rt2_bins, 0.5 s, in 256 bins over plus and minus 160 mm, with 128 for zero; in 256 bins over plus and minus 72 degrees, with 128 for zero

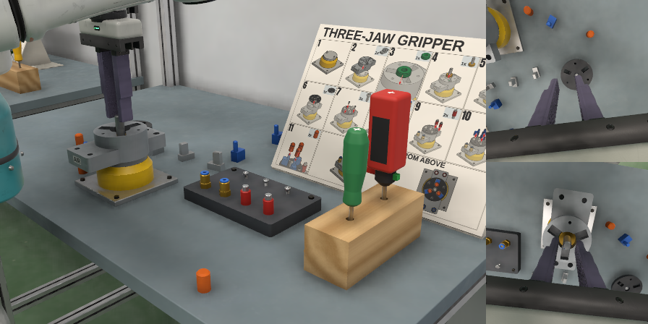R 330 83 141, 0 0 -100, -25 97 0, 30. L 403 299 175, 0 0 -100, -25 97 0, 30. Base. Camera 53 -853 414, 46 81 -37, 86 -50 -3

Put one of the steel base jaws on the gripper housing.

0 141 109 190 128 128 128 115 128 128 128 128 128 128 195 128 128 128
